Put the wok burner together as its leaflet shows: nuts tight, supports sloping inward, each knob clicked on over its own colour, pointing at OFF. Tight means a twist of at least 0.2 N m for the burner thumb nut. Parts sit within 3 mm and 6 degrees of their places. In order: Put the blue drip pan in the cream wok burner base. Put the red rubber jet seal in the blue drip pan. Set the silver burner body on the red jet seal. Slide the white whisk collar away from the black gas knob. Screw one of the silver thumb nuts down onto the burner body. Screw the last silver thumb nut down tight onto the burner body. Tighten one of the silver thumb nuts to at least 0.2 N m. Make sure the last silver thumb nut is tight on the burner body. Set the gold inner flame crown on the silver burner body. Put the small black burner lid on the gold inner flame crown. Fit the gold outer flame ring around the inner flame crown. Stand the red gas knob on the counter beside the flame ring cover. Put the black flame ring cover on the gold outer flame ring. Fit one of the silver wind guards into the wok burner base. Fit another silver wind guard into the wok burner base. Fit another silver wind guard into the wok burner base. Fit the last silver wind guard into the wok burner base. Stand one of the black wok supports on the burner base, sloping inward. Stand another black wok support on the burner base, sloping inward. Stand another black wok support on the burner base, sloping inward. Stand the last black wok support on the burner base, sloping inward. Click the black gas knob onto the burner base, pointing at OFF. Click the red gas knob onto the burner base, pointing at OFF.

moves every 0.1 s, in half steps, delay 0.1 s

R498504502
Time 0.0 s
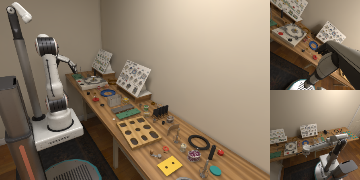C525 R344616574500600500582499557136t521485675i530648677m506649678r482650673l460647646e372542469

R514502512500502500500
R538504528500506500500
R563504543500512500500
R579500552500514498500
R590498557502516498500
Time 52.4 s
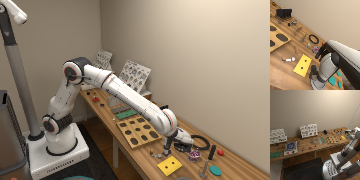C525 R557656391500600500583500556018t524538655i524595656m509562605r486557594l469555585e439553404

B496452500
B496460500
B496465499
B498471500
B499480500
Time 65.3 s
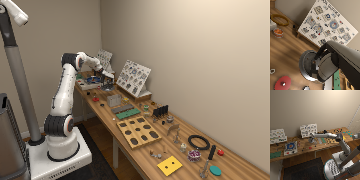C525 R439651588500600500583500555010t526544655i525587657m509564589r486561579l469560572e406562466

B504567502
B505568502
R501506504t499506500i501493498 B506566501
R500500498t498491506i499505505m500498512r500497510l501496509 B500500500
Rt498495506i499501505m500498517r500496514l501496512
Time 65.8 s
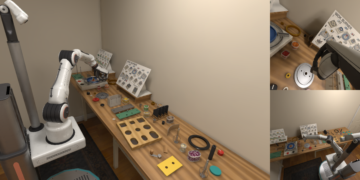C525 R417653622501600500583500555000t526558650i527575653m509563589r486561580l469559573e387565500

Rt499500504i500499503
Ri500496501
Rt499506500
Rt500503498i500497498
Rt501509496i502491495m500500497r500501497l501500498
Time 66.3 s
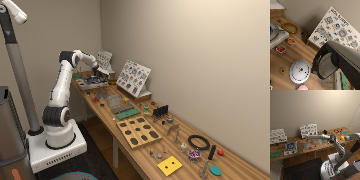C525 R422654612500600499583500556000t524557655i526575657m509561605r486557593l469556584e391566493

Rt502513493i503486492m500499495r500500496l501501496
Rt502514493i503486492r500500496
Rm500500495r500500496l501501496
R496502503m500500495r500501496l501501497 B500500500
Rm500500495r500501496l500501497
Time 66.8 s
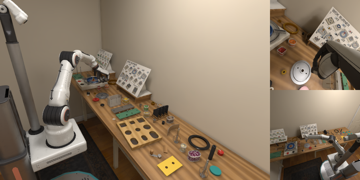C525 R422653612500600500583500556000t524558654i527573657m509561598r486557587l470557579e391565494

Rm500500496r500501496l500501497
Rm500500496r500501496l500501497
Rm500501496r500501496l500501497
hold
R496514501t502510494i502490493m500501500r499500500
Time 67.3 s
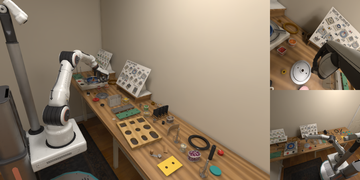C525 R422653612500600500583500556000t524558654i527573657m510562591r486559581l469559574e391565493

R494536501500502500500t501498498i500504498m499500503r500498504l501498503
R492556499500506500500t500485501i498517500m499499508r500498509l501497508
R492564499500506500500t500480503i498518501l500498506
R491568498500506500500t499484503i498515501
R491568498500506500500t499493500m500500503r500500503l500500502
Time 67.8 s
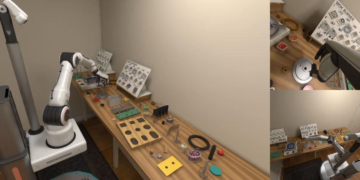C525 R421665611500600499585501553013t524542656i525590656m509561599r486557589l469556580e391567496

R491560498m500501507r500500503l501500502
R491550498500504500500t500500499r500500503l501500502
R494528501l500500502
R496512503
Rl500499502
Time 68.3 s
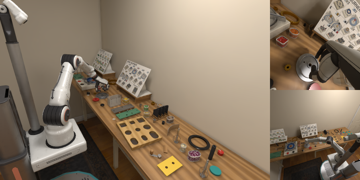C525 R419677610499600500587501550019t524538655i524595656m509562605r486557593l469556584e390571500

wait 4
R497504507
R496506509
hold
hold
hold
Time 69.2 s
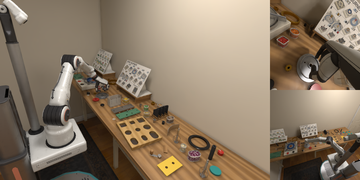C525 R419678611500600499587501550019t524538655i524595656m509562605r486557593l469555585e390572500

hold
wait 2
R494518501
R492534501
R492540501
R496534503
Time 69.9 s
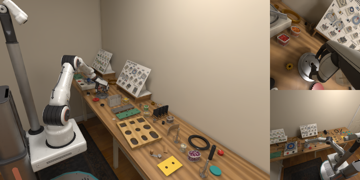C525 R418682611500600499587501550019t524538655i524595656m509562605r486557593l469555585e389573501

R498530502
R500526500
R498516502
hold
hold
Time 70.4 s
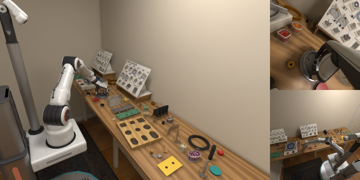C525 R418688611499600500587501550019t524538655i524595656m509562605r486557593l469555585e389576503

hold
Rt500505500i500495500
hold
Ri501495500
Ri501495500
Rt501502500i501495500
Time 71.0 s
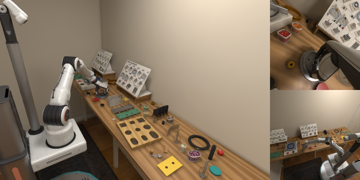C525 R418688611500600500587501550012t524543655i525590657m509562605r486557593l469555585e389576503

R498502502t500497500i500495500
Rt501501499i500498499l501501499
Rt501507497i501493496m500500497r500501497l501501497
R498504502t501513495i502488494m500499495r500500496l501501496
R498504502t502515494i503486493r500500496l501500496
Rt502516494i503485493m500500495r500500496l501501496
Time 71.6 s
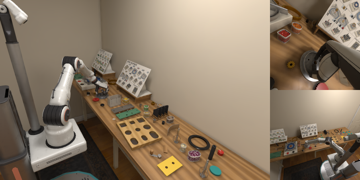C525 R418688611499600500587501550010t524542655i525587657m509561602r486557590l470556581e389576503

R498506502m500500495r500500496l501501497
Rm500500496r500501496l500501497
Rm500500496r499501496l500500497
Rm500500496r499501496l500501497
Rm500500496r500501496l500501497
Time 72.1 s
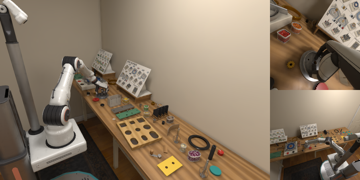C525 R418688611499600500587501550010t525542655i526587657m509561594r486558584l470557576e389576503

Rm500501497l500501497
R496490503m500501497r500502498l500501498
R496470503
R497442505m500502498r499502499
R497416505
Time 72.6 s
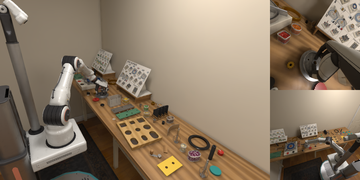C525 R418684611500600499587501549011t525543655i526587657m509562590r486560580l469559573e389574502

R495406505
R495406505
R501410508500498498500
R510414508500494500500
R519438513498492500500
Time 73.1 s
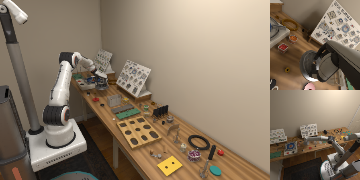C525 R418660611500600500586500551011t525542655i526586657m509564589r486560580l469559573e389567496

R528470517498488498500
R523494516500490498500
R512500510
R501498504500498500500
hold
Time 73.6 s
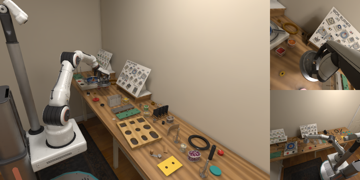C525 R424654614501600499582500557011t525542655i526586657m509564589r486560580l469559573e392567495

hold
hold
B500502500
B501510500
B501521500
B502531500
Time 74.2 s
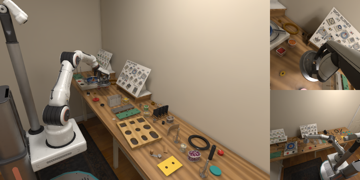C525 R423653615500600499582500557011t525542655i526586657m509564589r486560580l469559573e391566496

B503540500
B503549500
B504556500
B504561501
B504565501
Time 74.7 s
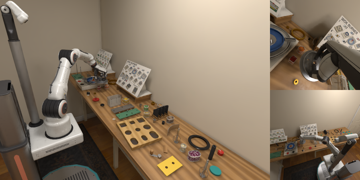C525 R411654635500600499582500557011t525542655i526586657m509564589r486560580l469559573e379567516

B504568500
B505567500
B505564500
B504560500
B503560500
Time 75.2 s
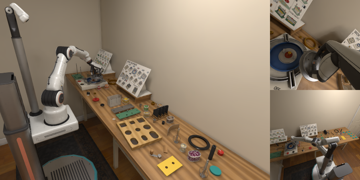C525 R392654667501600499582500557011t525542655i526586657m509564589r486560580l469559573e361566546

B502554501
B503542500
B503530500
B502520500
B501509500
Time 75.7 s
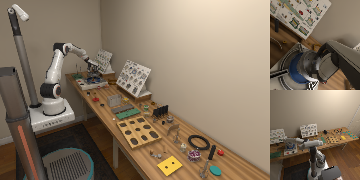C525 R378654689501600499582500557011t525542655i526586657m509564589r486560580l469559573e348564565

hold
hold
hold
hold
hold
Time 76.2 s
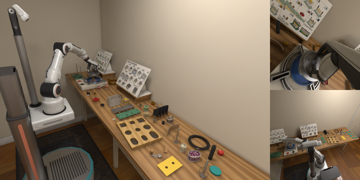C525 R377654690501600499582500557011t525542655i526586657m509564589r486560580l469559573e347564567

hold
R499502496
R499518494
R497538493500502502500
R495544495502502502500t502517492r500501499
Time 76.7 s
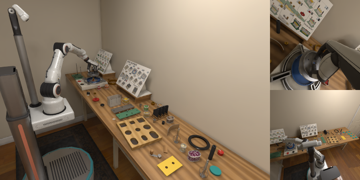C525 R377655690501600499582500557011t525542655i526586657m509564589r486560580l469559573e346564568

R495534497
R497518494
hold
hold
hold
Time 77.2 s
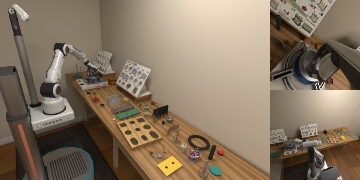C525 R376663690500600500582500557011t525543655i526587657m509564589r486561579l469559572e346565569

hold
hold
hold
R501496492
hold
hold
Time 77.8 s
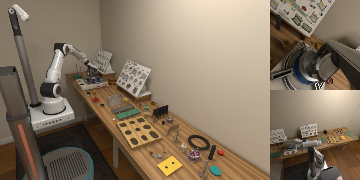C525 R376663689500600500583500556011t525543655i526587657m509564589r486561579l469559572e346565568

hold
hold
hold
hold
R500500498
R500504502498502500500
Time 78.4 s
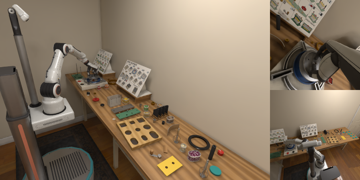C525 R376663689500600500583500556011t525543655i526587657m509564589r486561579l469559572e346564568

R501506504496502499500
R501508504
R500506502500500498500
R502508498
R500508498
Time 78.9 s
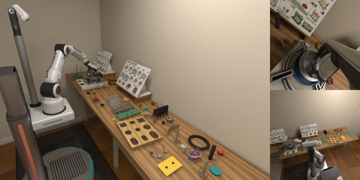C525 R377665690501600498583501556011t525543655i526587657m509564589r486561579l469559572e346567571

R500510498
R500510498
R500508498
R500508498
R500510498
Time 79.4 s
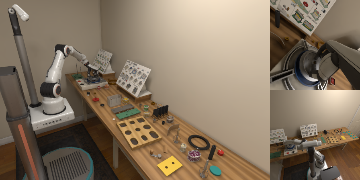C525 R377668691501600498583501556011t525543655i526586657m509564589r486561579l469559572e346568572

R500510498
R500510498
R500510498
R500510498
R498508498
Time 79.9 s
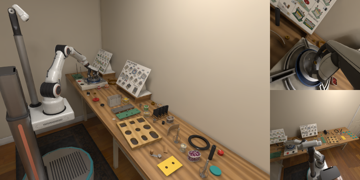C525 R377672691501600498583501556011t525543655i526586657m509564589r486561579l469559572e346569573

R498508498
R500508498
R500506498
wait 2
Rt501509496i501492496
Rt500501500i500499500
Rt500499500i500501500
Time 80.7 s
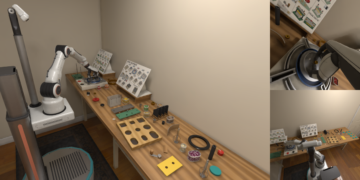C525 R377673691501600498583500556012t524542655i526587657m509564589r486561579l469559572e346570574

R497502496t500498500i500502500
R499500496t500497500i500503500
R501492496t500497500i500503500
R499472496t500496500i499507500m500499505r500499502l500499502
R497452496t500498500m500499508r500497509l500499505
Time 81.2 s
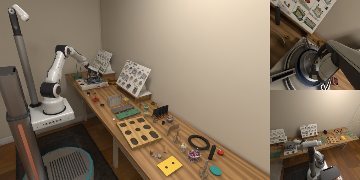C525 R377672691501600498583501556017t524539655i526590657m509564589r486561579l469559572e346569573

R499446496i499503499m500499508r500499507l500498504
R501454494m500500509r500499504l501498507
R501472496t500501500m500499508r500500503l501499505
Rm500499506l500501504
Rr500500503l501500502
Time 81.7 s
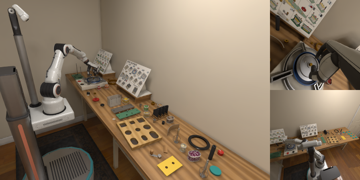C525 R377661690501600498583500556019t524538655i524595656m509562603r486558588l469557581e346566570

Rr500500503l501500502
R499496494t500500499m500500501r500499504l501498502
R499478486500502500500t500503499i500498500m500500499r500499502l501499500
R501462471500504500500t500500499i499500500m500500501r500499502l500499501
R503468438500508500500t500502499i500498499m500500499r499500500l501500500
